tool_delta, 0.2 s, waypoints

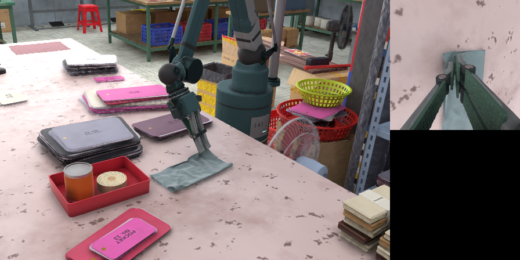R 52 715 1454, 44 87 -23, 61 -48 -63, 2. Camera 1515, 1 41 91, 100 -3 0

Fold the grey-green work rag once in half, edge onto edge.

R500497502499497500498
